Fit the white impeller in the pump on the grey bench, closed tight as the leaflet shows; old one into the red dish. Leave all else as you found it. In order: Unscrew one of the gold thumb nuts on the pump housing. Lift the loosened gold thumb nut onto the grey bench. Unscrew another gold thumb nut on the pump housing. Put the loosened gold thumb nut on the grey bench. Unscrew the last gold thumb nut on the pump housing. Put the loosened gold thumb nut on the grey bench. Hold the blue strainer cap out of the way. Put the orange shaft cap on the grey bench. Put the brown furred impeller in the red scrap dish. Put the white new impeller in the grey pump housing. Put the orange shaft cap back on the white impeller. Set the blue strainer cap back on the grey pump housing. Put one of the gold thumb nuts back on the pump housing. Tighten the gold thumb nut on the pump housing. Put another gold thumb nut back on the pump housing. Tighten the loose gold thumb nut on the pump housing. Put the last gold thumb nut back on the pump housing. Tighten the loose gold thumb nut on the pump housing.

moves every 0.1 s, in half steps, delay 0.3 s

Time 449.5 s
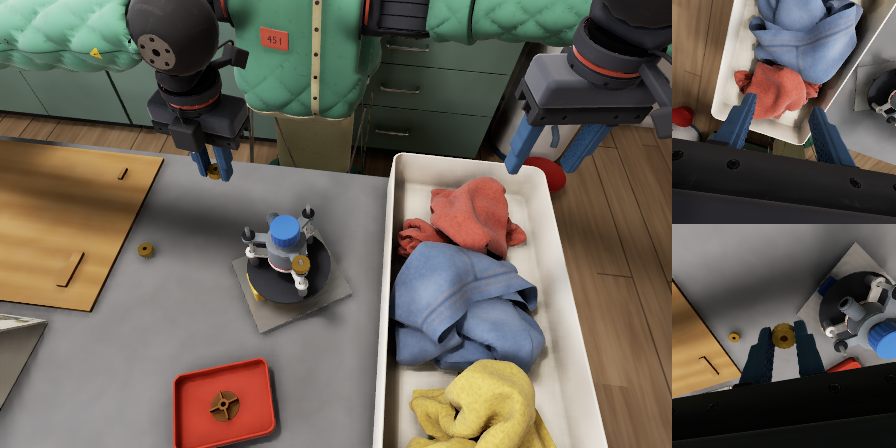C555 R464614350500600500599500484022e346582387 L562587331500600501400500494056e652580405

R574492481498426498500e571492466
R547494488500452498500e549508474
R523496494500476498500e530512483
R504498500498492500500
hold
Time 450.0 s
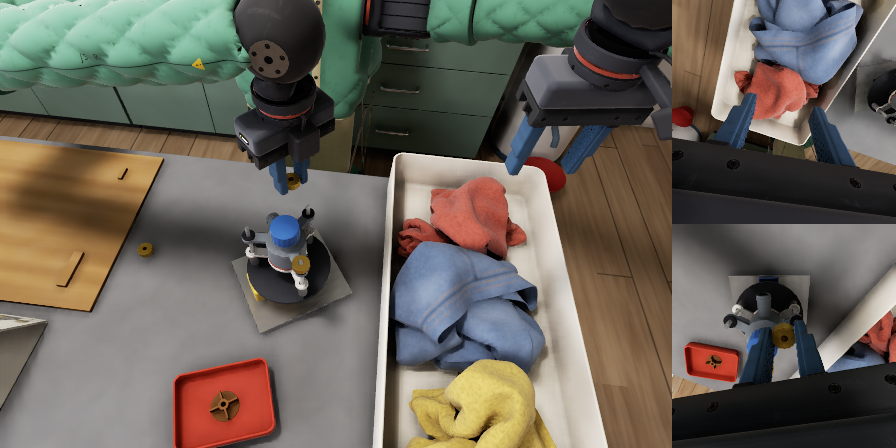C555 R491611343500600500574500567022e370580373 L562587331500600501400500494056e652579405

hold
R500506502
R502516502
R504528502
R504532502
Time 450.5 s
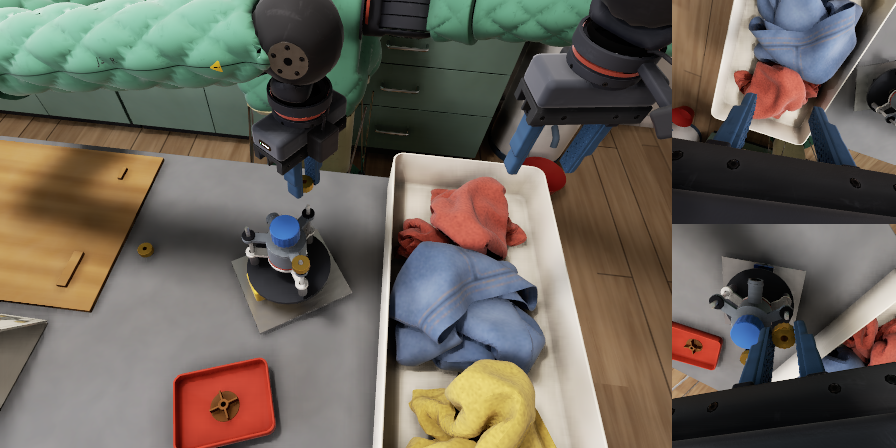C555 R494611342500600500566500575022e373580372 L562587331500600501400500494056e652579405

R502528502
R500520502500504498500
R498510502500518498500
R498508504500536500500e502498500
R498504504500554500500e506490501
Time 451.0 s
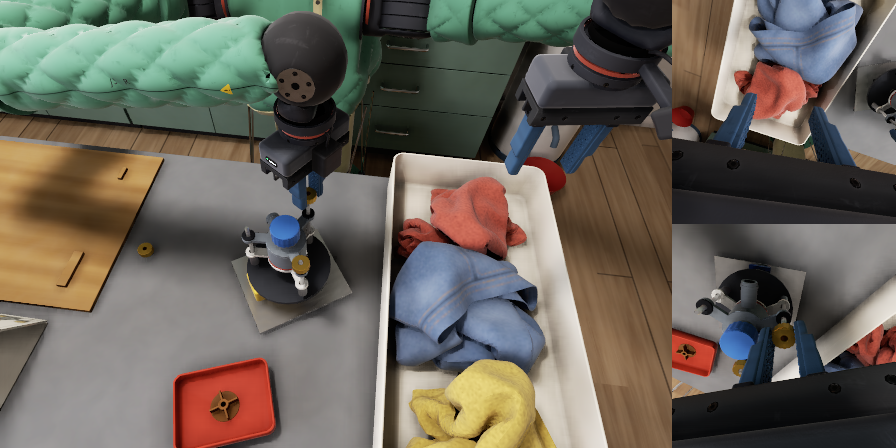C555 R495618342500600500566500575022e374584370 L562587331500600501400500494056e652579405

R500504502500564500500
R500506502500566500500
R498508502500558500500e504492500
R498512502500536500500
R498508502
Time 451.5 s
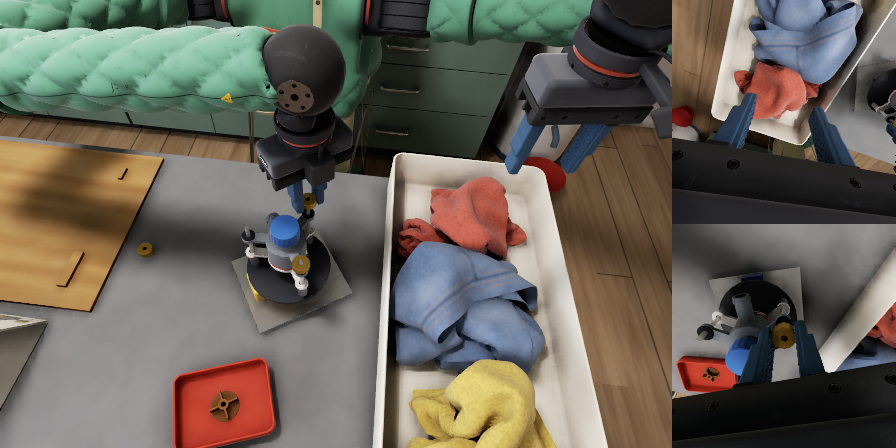C555 R495621342500600500588500548022e373583371 L562587331500600501400500494056e652579405

R500510502
R500506502
R498504502
hold
hold
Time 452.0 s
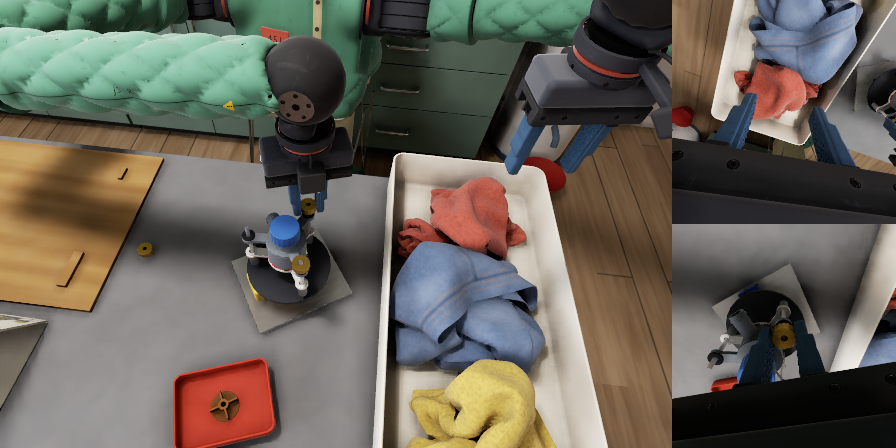C555 R495624342500600500598500522022e373581372 L562587331500600501400500494056e652579405

R500498502500546500500
R500498502498592500500e504480504
R500498500498612500500e505470507
R498498500500612500500e507470507
R498498500500614500500
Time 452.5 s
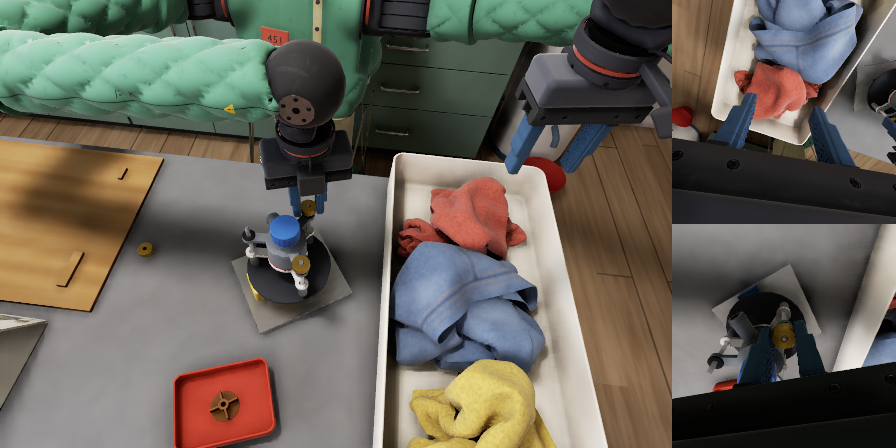C555 R495625342500600500599500511022e373581372 L562587331500600501400500494056e652579405

R498498500500614500500e505470509
R498498500500616500500
R498498500498614500500e509462511
R498498500498612500500
R496498500500612500500e511462511
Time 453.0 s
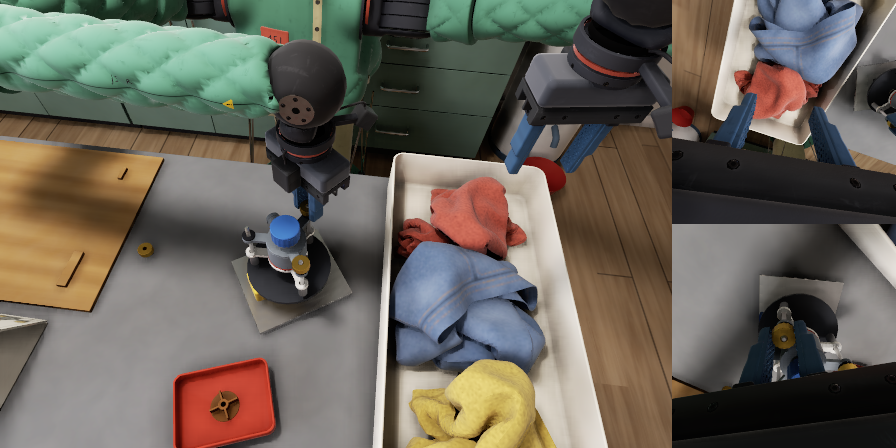C555 R495625342500600500562500422022e373572375 L562587331500600501400500494056e652579405

R496498500500616500500
R496498500500616500500e515460513
R496498500500614502500
R496498502500614502500e519458514
R496498502500616502500
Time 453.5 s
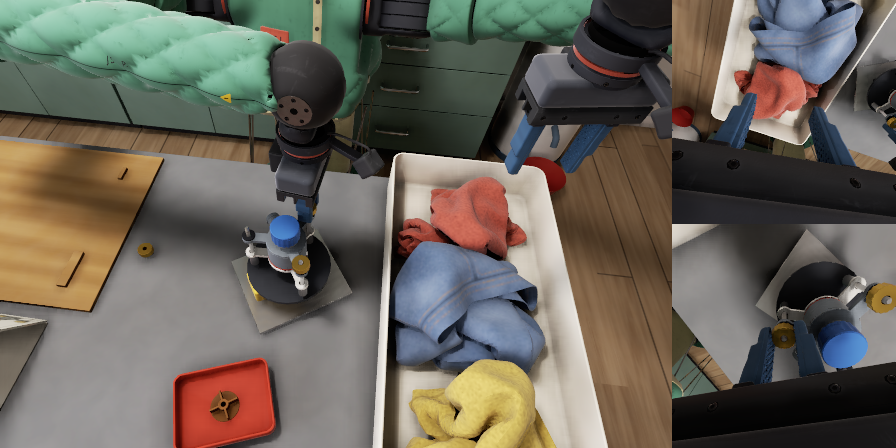C555 R495625342500600500466500406022e374561379 L562587331500600501400500494056e652579405

R496498502500614500500e522454518
R496498502500612500500
R496498502500616502500e528450521
R496498502500614502500
R496498504500616502500e536448523
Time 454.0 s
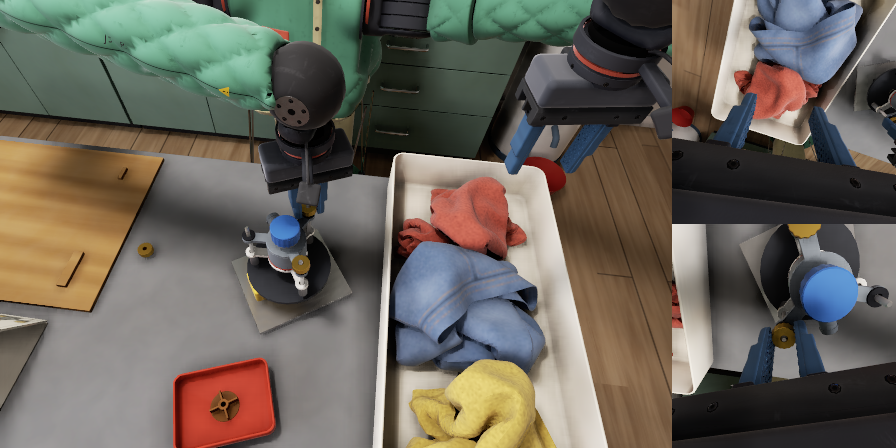C555 R495625342500600501402500479022e377549384 L562587331500600501400500494056e652579405

R496498504500612502500
R498498504500614502500e544446526
R498498504500614502500
R498498504500606502500e552448527
R498498504500570502500
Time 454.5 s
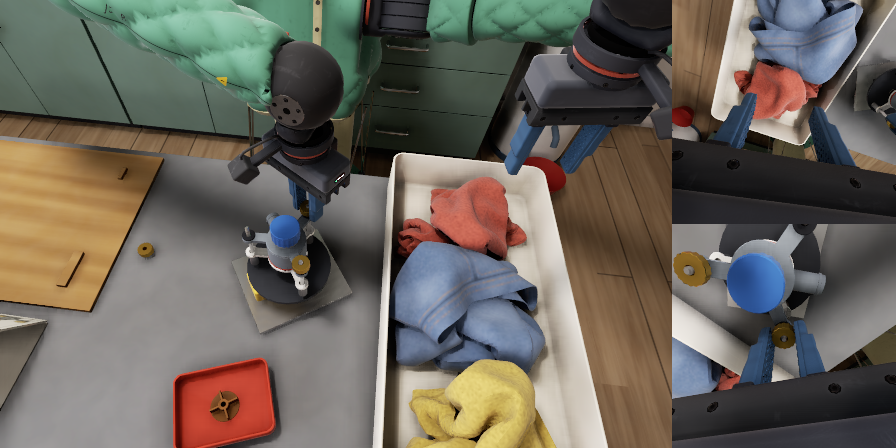C555 R495625342501600501431500573022e383535392 L562587331500600501400500494056e652580405

hold
hold
hold
R498498504500500500515
R498498504500500500511
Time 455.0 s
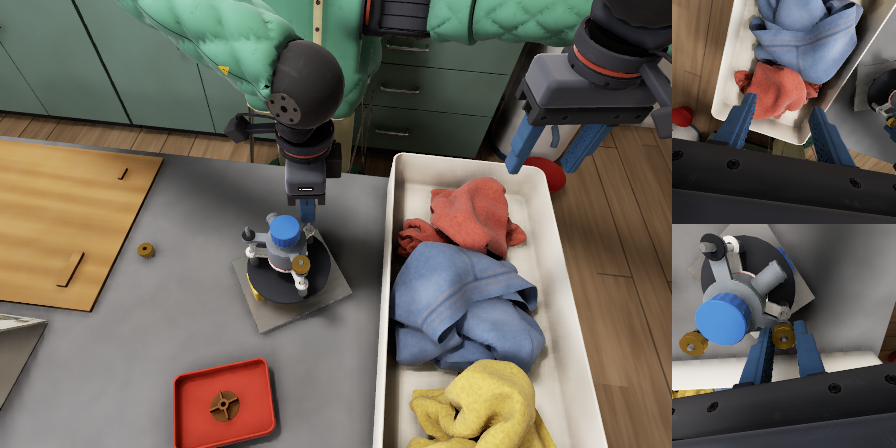C555 R495625342500600500496500600022e390524399 L562587331500600501400500494056e652580405

hold
hold
R498496502500492500500
R498496502500456500500
R498496502500416500500e476552460
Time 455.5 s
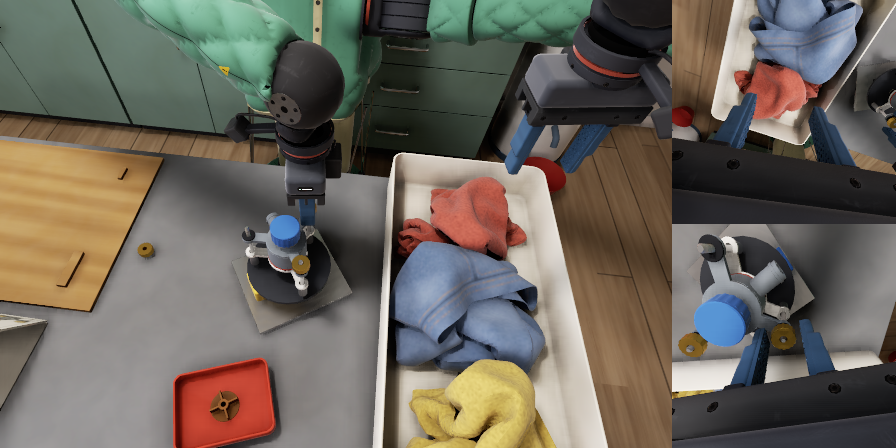C555 R495625342500600500496500600033e390524399 L562587331500600501400500494056e652579405

R498498502500394500500
R500498502500392500500e476564456
R498498502500390500500
R498498502500390500500e480564458
R498498502500390500500
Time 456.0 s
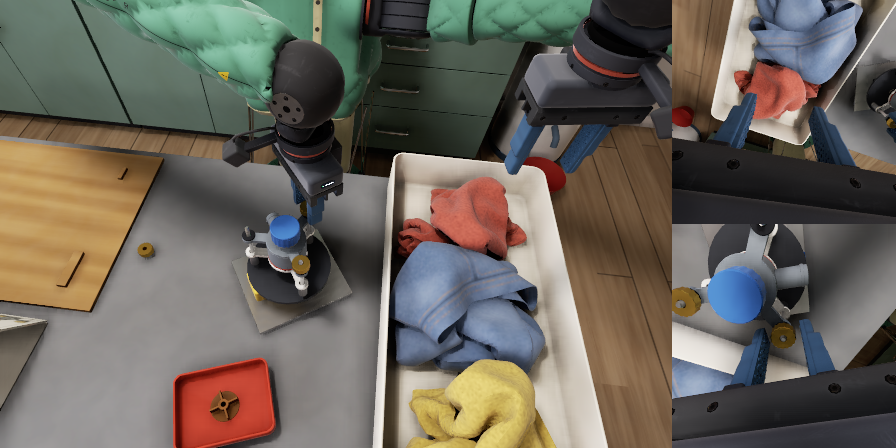C555 R494625342500600500442500581033e385531394 L562587331500600501400500494056e652579405

R500498504500390500500e487560465
R500498504500390500500
R498498502500392500500e493556469
R498498502500392500500
R498498502500394500500e495552471
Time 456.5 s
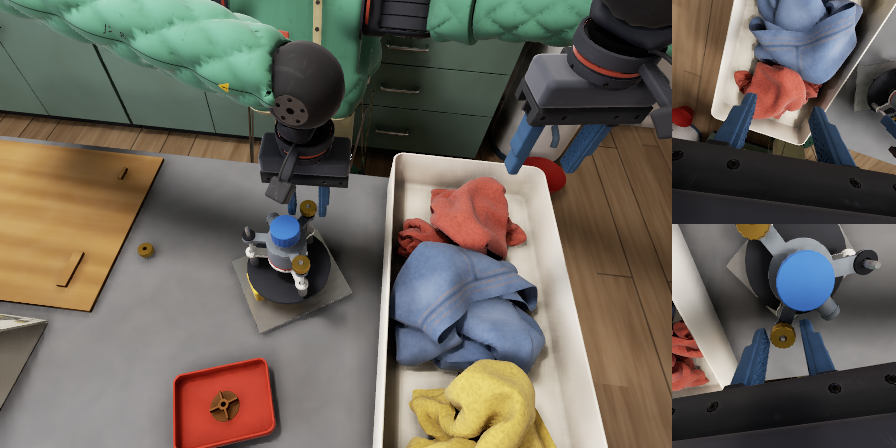C555 R494625342500600500400500496033e378546386 L562587331500600501400500494056e652579405

R498498502500392500500
R500496502500390500500e496550476
R500498502500392500500
R500498502500392500500e502548478
R498498502500390500500
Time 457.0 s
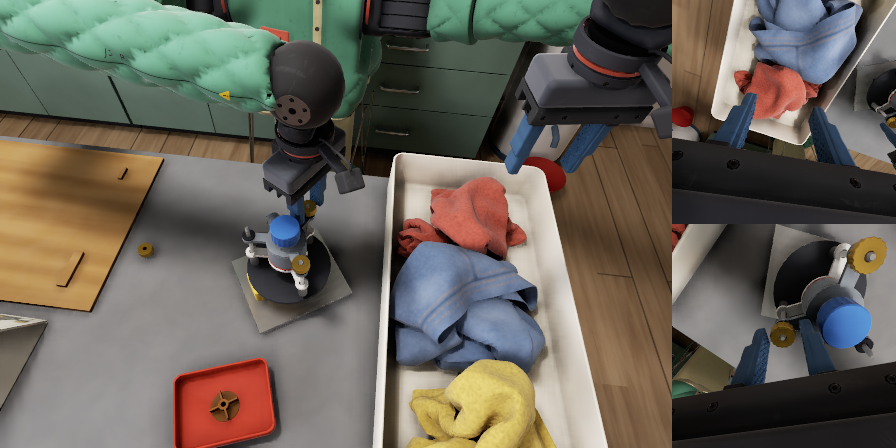C555 R494625342500600500447500415033e374558380 L562587331500600501400500494056e652579405

R498498504498390500500e502546480
R498498504498390500500
R500498502500390500500e504544480
R498498502500392500500
R498498502500392500500e505540484
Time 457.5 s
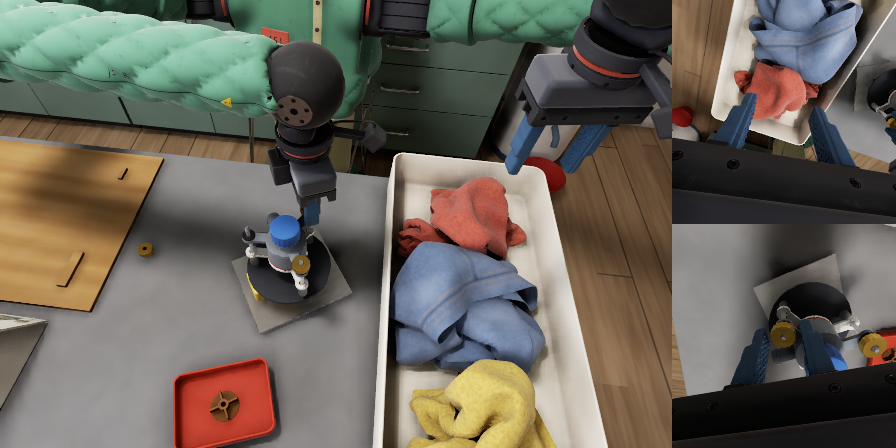C555 R495625342500600500541500409033e373569376 L562587331500600501400500494056e652579405

R498498504500402500500
R500496502500418500500
R500496502498436500500e507524489
R498498502498458500500
R498496504500478500500
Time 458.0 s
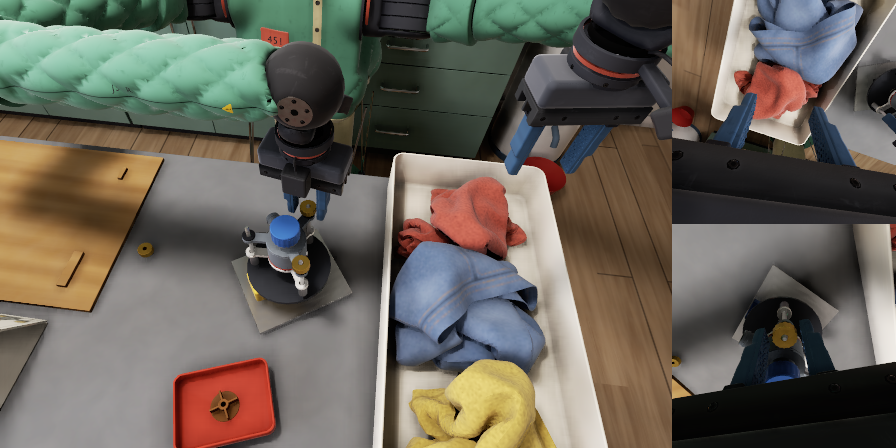C555 R495625342500600500597500477033e372578373 L562587331500600501400500494056e652580405

hold
hold
R498498502500500500467
hold
hold
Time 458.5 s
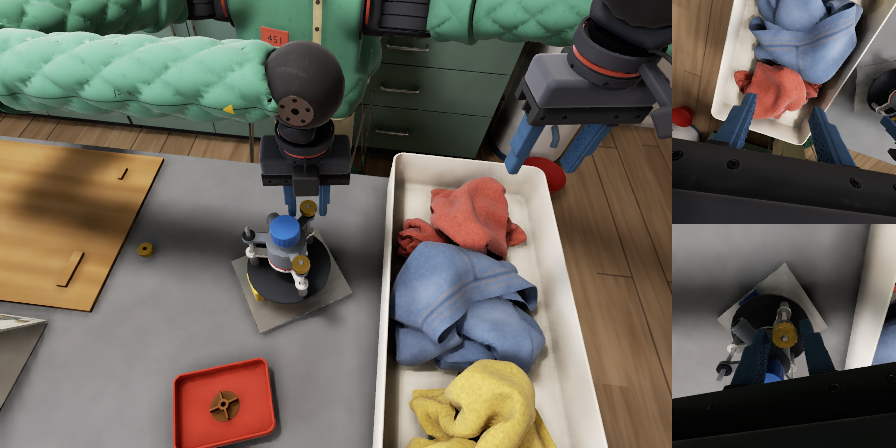C555 R495625342500600500600500504033e372581372 L562587331500600501400500494056e652579405

hold
R498496502500508500500
R498496502500544500500
R498496502498584500500e506478505
R498496502498604500500
R498496502500610500500e509468507
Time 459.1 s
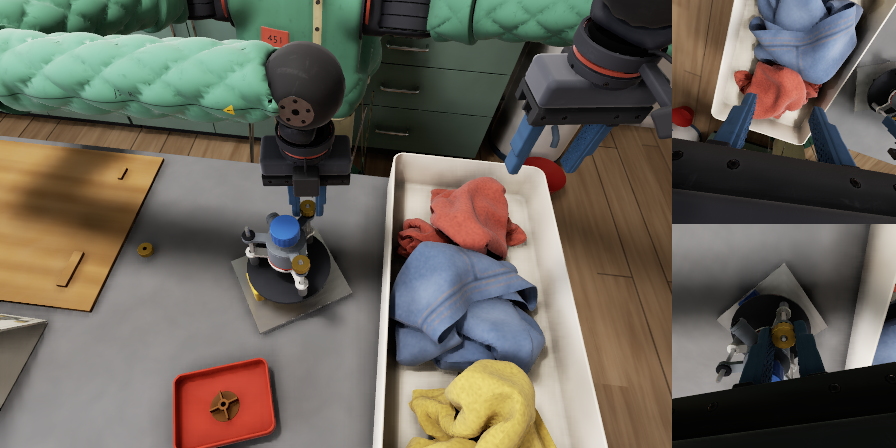C555 R495625342500600500600500503022e372581372 L562587331500600501400500494056e652579405

R498496502500612500500
R498496502500612500500e509466509
R498496502500608500500
R498496502500612500500e511464509
R498496502500610500500
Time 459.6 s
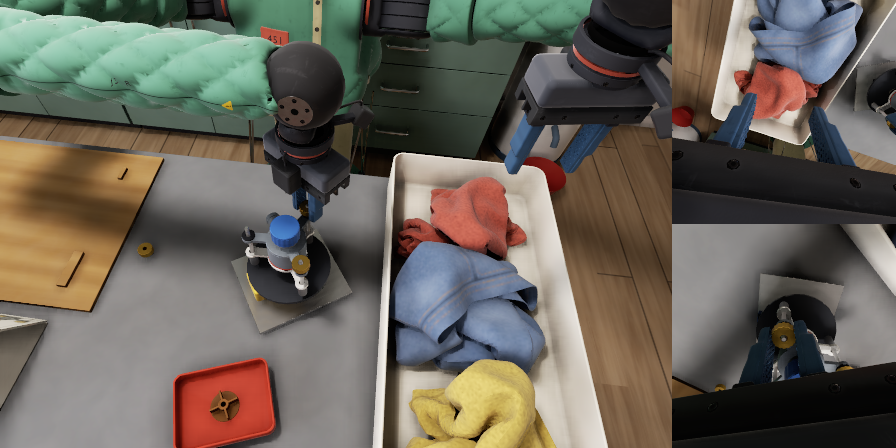C555 R495625342500600500566500425022e372573374 L562587331500600501400500494056e652579405

R500496502500610500500e515462509
R500496500500610500500
R500496500500610500500e517462512
R498496500500612500500
R498496500500610500500e519460514
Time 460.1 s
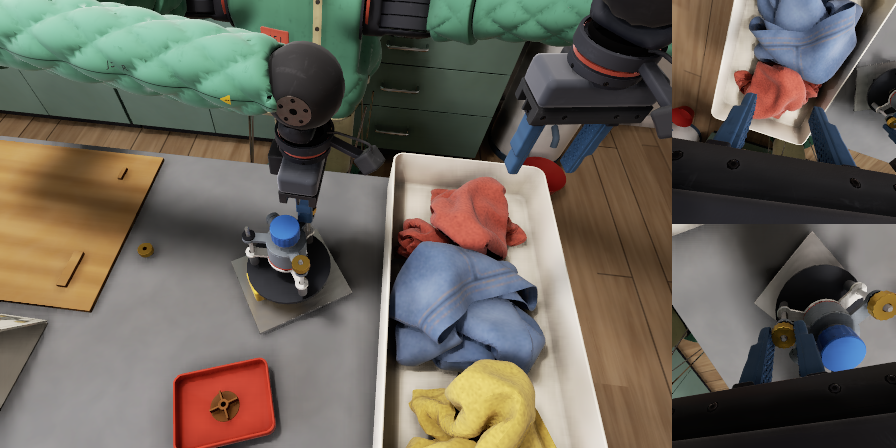C555 R494625342500600500475500403022e373563378 L562587331500600501400500494056e652579405

R498496500500612500500
R498496500500608500500e525456514
R498496500500610500500
R498496500500610500500e529454517
R498496500500608502500
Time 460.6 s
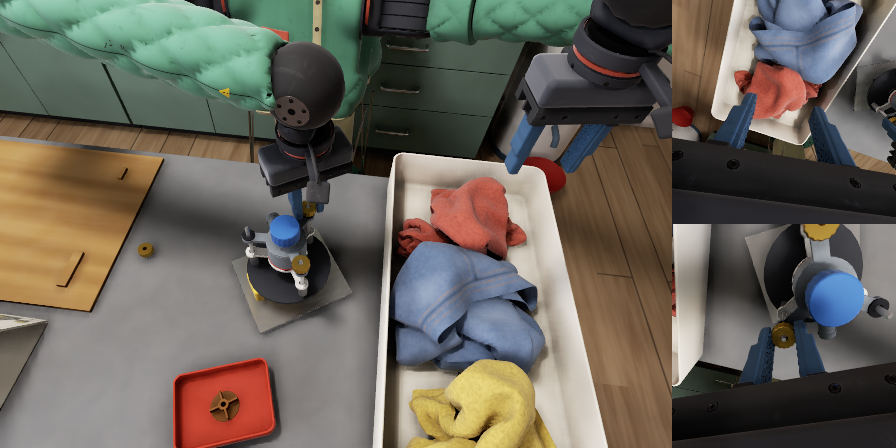C555 R495625342500600500406500467022e376552383 L562587331500600501400500494056e652579405

R498496500500610502500e534452521
R498496500500610502500
R498496502500612502500e542448526
R498496502498610502500
R498496502498602502500e546450526
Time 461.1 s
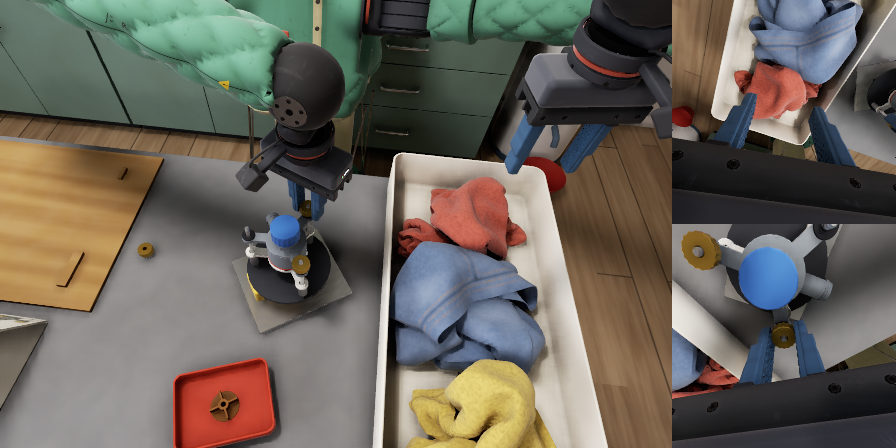C555 R495625342500600501420500559022e381538390 L562587331500600501400500494056e652579405

R496496502500568500500
hold
hold
hold
R498496502500500500514
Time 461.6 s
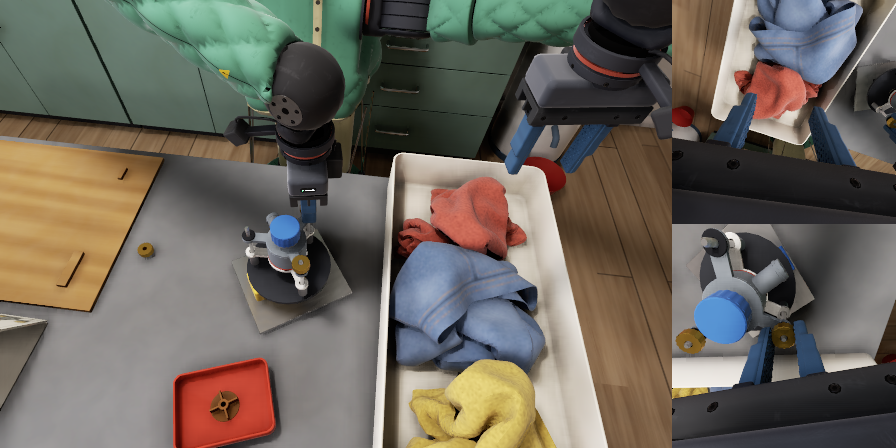C555 R495625342501600500494500600022e389525398 L562587331500600501400500494056e652579405

R498496502500500500511
hold
hold
hold
hold
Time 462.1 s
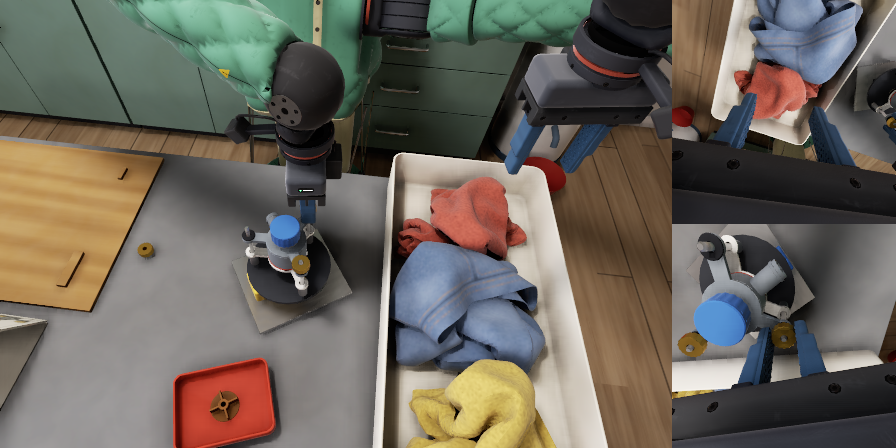C555 R495625342501600500496500600033e389525398 L562587331500600501400500494056e652579405

R498498502500476500500e502518482
R498498502500434500500
R498498502500404500500e474558457
R498498502500392500500
R498496502498390500500e476564458
R498498504500392500500
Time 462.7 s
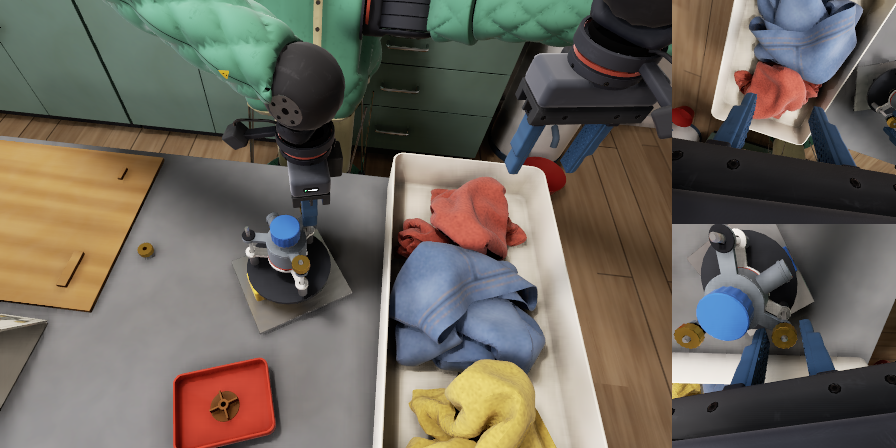C555 R495625342500600501476499597033e387528396 L562587331500600501400500494056e652579405

R500496504500390500500e483562462
R500498502500392500500
R500498502500390500500e489558467
R498498504500390500500
R498496504500390500500e493556469
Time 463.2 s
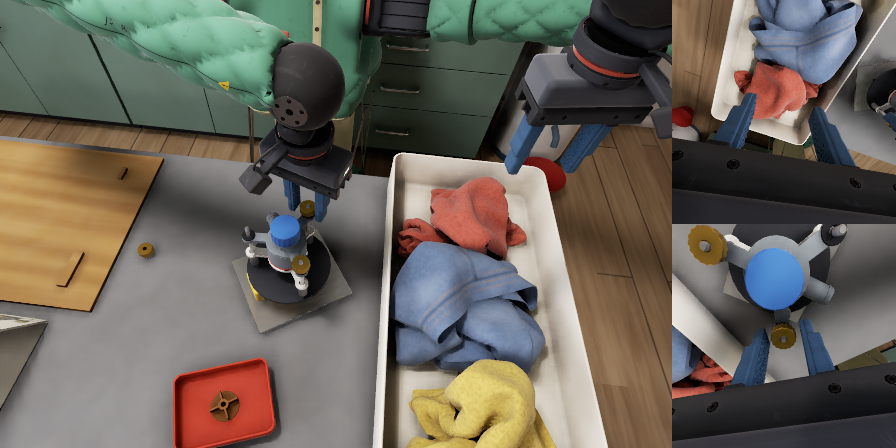C555 R494625342500600501406500535033e379542388 L562587331500600501400500494056e652579405

R498498502500390500500
R500498502500390500500e496552474
R498500502500392500500
R498498502500390500500e498550476
R498498504500390500500
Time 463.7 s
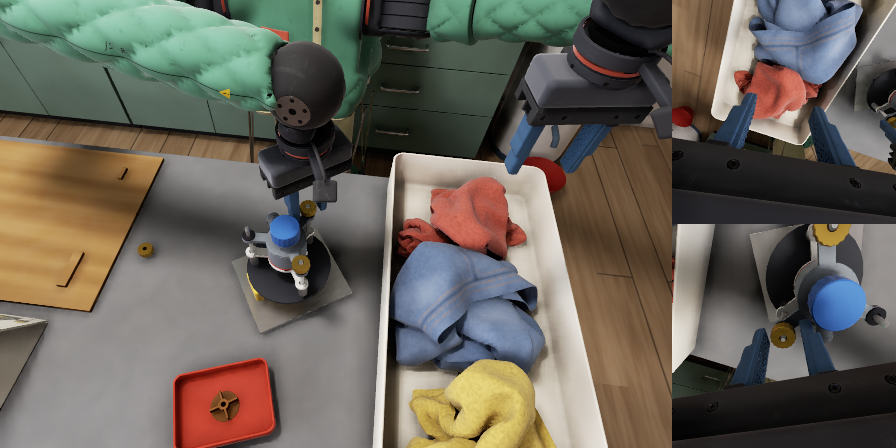C555 R495625342500600500419500441033e375555381 L562587331500600501400500494056e652579405

R500496504500388500500e502546478
R500498502500392500500
R500496502498390500500e506544480
R498498502500390500500
R498496504500390500500e506542482
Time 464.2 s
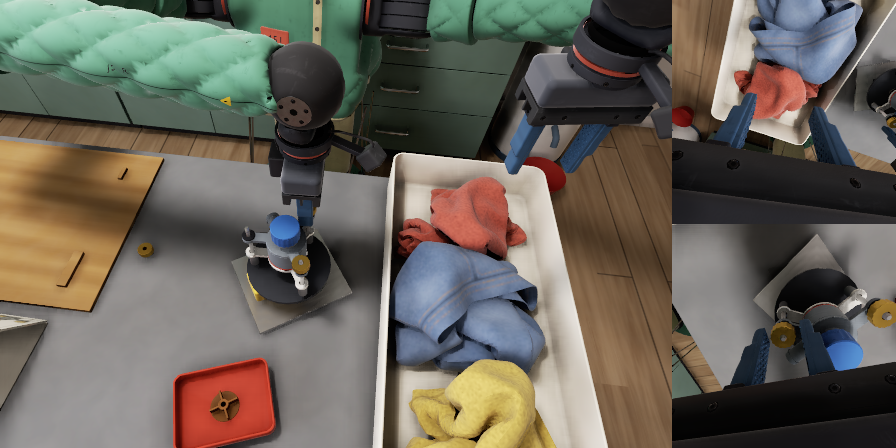C555 R495625342500600500503500400033e373567377 L562587331500600501400500494056e652579405

R498498502500392500500
R498498502498396500500e507538485
R498500502500408500500
R500496502500426500500
R500498504500448500500e507522491
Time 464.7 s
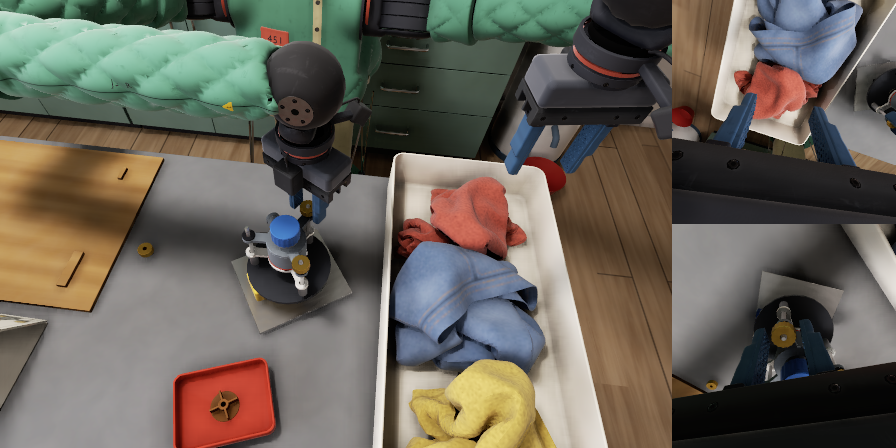C555 R495625342500600500584500446033e372576373 L562587331500600501400500494056e652579405

R498496504500468500500
R498496504500484500500
hold
hold
R498498502500502500467
